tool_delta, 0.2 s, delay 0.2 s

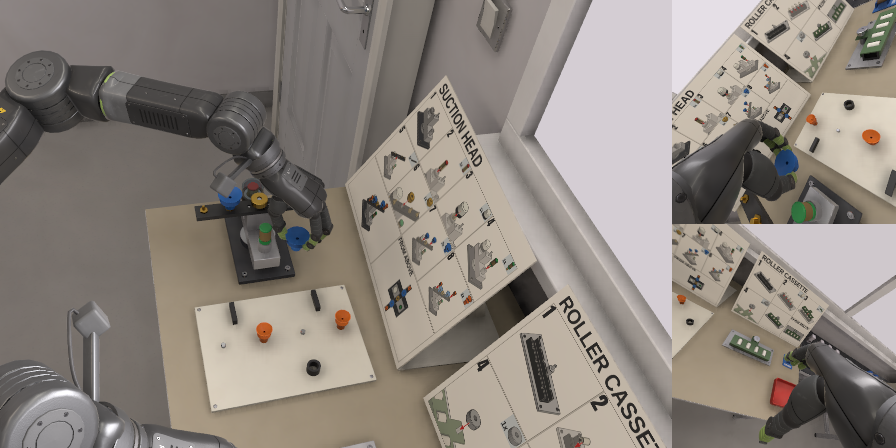R -58 662 238, 0 100 0, 100 0 7, 96, tips 15 -12 123, 21 106 124, 4 106 125, -13 107 122, -28 104 102. L 32 836 723, 3 100 1, -96 3 28, 26, tips 15 -26 124, 24 -67 125, 6 -67 125, -10 -40 59, -21 -40 54. Base. Camera 954, 8 74 67, 99 -11 0

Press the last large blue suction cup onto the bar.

R500500500 L436535470501497493485t502489498i499507499m500503499r500499498l500498497 B500500500
